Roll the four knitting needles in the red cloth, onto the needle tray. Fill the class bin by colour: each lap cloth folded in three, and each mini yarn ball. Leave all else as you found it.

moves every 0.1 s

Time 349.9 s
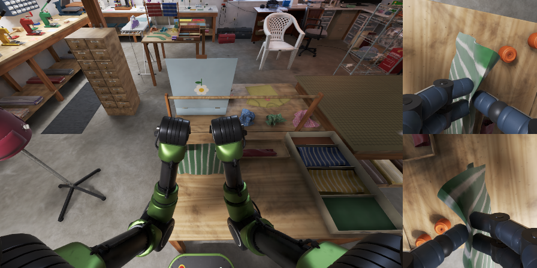C548 R517633352501598517493517402000t500491643i512508645m488508645e536652280 L478633351499598518491482598000t500511643i512495645m488495645e460652279 E500548

hold
hold
hold
hold
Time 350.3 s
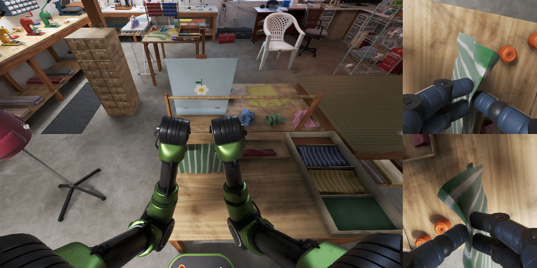C548 R517633352501598517493517402000t500491643i512508645m488508645e536652280 L478633351499598518491482598000t500511643i512495645m488495645e460652279 E500548

hold
hold
hold
hold
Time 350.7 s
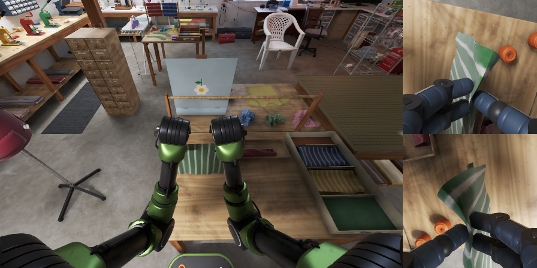C548 R517633352501598517493517402000t500491643i512508645m488508645e536652280 L478633351499598518491482598000t500511643i512495645m488495645e460652279 E500548

hold
hold
hold
hold
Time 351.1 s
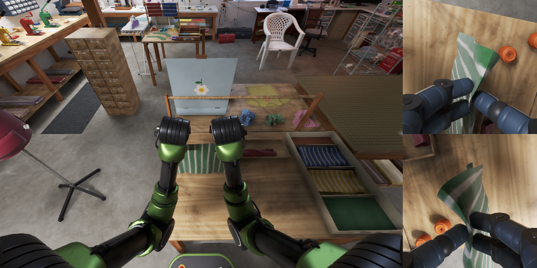C548 R517633352501598517493517402000t500491643i512508645m488508645e536652280 L478633351499598518491482598000t500511643i512495645m488495645e460652279 E500548

hold
hold
hold
hold
hold
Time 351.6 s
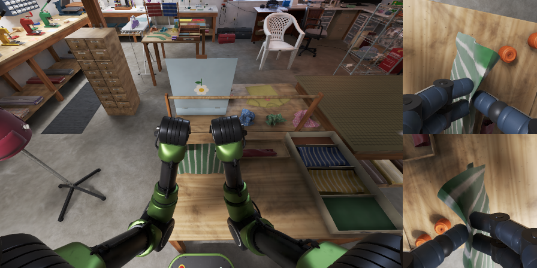C548 R517633352501598517493517402000t500491643i512508645m488508645e536652280 L478633351499598518491482598000t500511643i512495645m488495645e460652279 E500548

B500499500
B499495500
L500500499 B498489500
R502499498 B498483500
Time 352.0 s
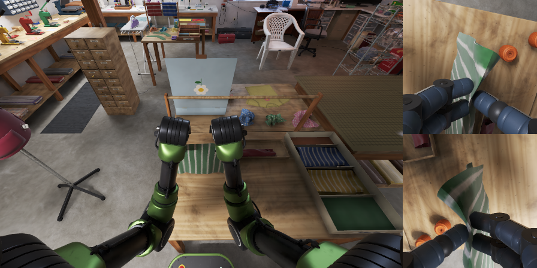C548 R518633352502598517493517402000t500491643i512508645m488508645e537652280 L478633351499598518491482598000t500511643i512495645m488495645e462652279 E500548

B497478500
B496472500
L502499499 B496467500
B495462500
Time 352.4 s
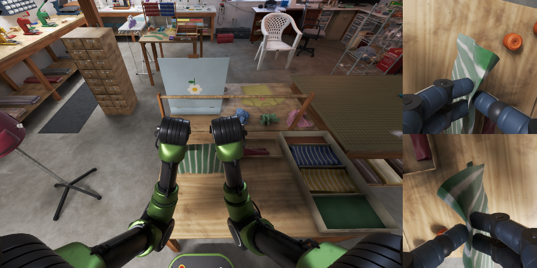C548 R517633352502598517493517402000t500491643i512508645m488508645e536652280 L478633351499598518491482598000t500511643i512495645m488495645e461652279 E500548

B494457500
B493452501
B493448501
B493445500
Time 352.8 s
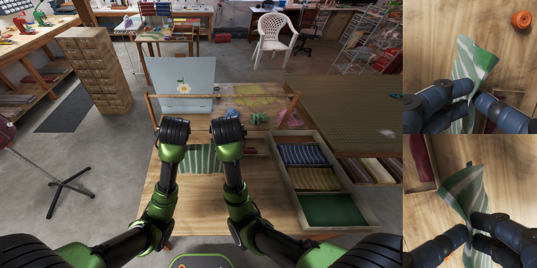C548 R517633352502598517493517402000t500491643i512508645m488508645e537652280 L478633351499598518491482598000t500511643i512495645m488495645e461652279 E500548

B492441500
B491438500
B491435500
B491433500
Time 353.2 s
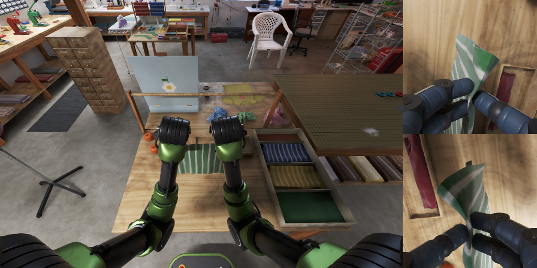C548 R517633352502598517493517402000t500491643i512508645m488508645e536652280 L478633351499598518491482598000t500511643i512495645m488495645e461652279 E500548

B491431501
B490429501
B490428500
B490428500
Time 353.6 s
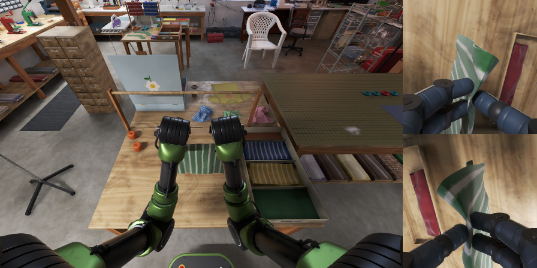C548 R517633352502598517493517402000t500491643i512508645m488508645e536652280 L478633351499598518491482598000t500511643i512495645m488495645e460652279 E500548

B491428500
B490428500
B490429500
B490430501
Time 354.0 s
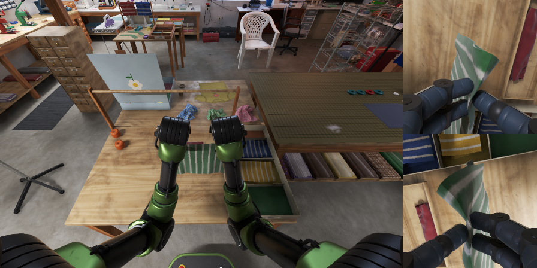C548 R517633352501598517493517402000t500491643i512508645m488508645e536652280 L478633351499598518491482598000t500511643i512495645m488495645e460652279 E500548

B491432501
B491435500
B492437500
B492440500
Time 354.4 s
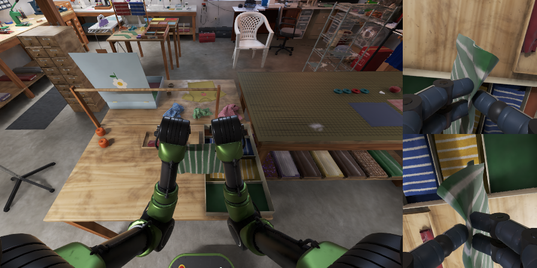C548 R517633352501598517493517402000t500491643i512508645m488508645e535652280 L478633351499598518491482598000t500511643i512495645m488495645e460652279 E500548

B492443500
B493447500
B494451501
B494456501
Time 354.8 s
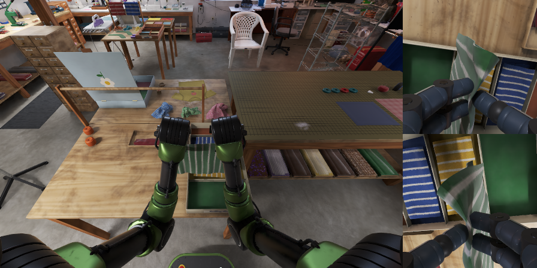C548 R517633352501598517493517402000t500491643i512508645m488508645e535652280 L477633351498598518491482598000t500511643i512495645m488495645e459652279 E500548

B494461500
B495466500
B496471500
B497476500
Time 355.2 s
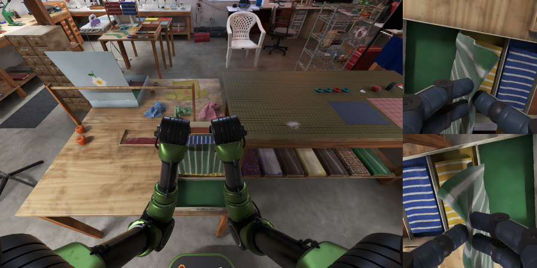C548 R517633352501598517493517402000t500491643i512508645m488508645e535652280 L477633351498598518491482598000t500511643i512495645m488495645e459652279 E500548

B497481500
B498487500
B499493500
hold
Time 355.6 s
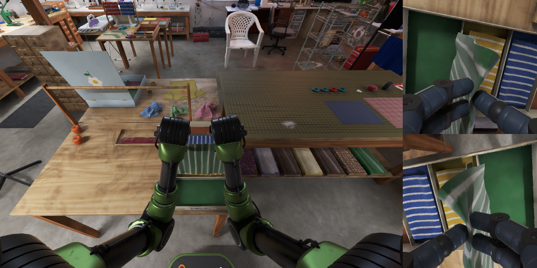C548 R517633352501598517493517402000t500491643i512508645m488508645e535652280 L477633351498598518491482598000t500511643i512495645m488495645e459652279 E500548

hold
hold
hold
hold
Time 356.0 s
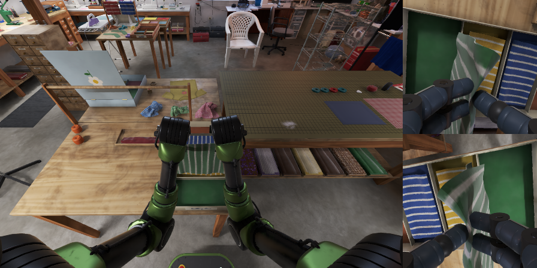C548 R517633352502598517493517402000t500491643i512508645m488508645e536652280 L478633351499598518491482598000t500511643i512495645m488495645e461652279 E500548

hold
hold
hold
hold
